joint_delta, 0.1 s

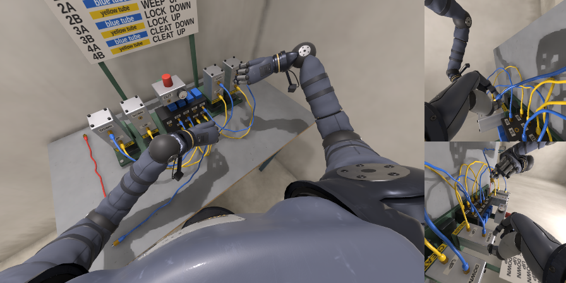R joints 31 48 -7 93 105 -76 -122, 584 -283 245, 78 37 -50, -43 90 0, 12, tips 15 28 124, 15 66 125, 7 44 75, -10 40 66, -21 39 60. L joints 27 14 -54 126 25 -65 -55, 426 -104 161, 77 -24 -59, 30 96 -1, 1, tips 16 -35 124, 16 -58 125, 6 -45 62, -10 -43 56, -22 -42 51. Torso joints 754. Base. Camera 116 -22 601, 50 -16 -85, -30 -95 0

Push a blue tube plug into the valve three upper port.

R500500500500500500499499t501500500i500500500m500500500r500500500l500500500 L499466498471459477530499t501491497i502509497m500501501r500500500l500500500 B500500500
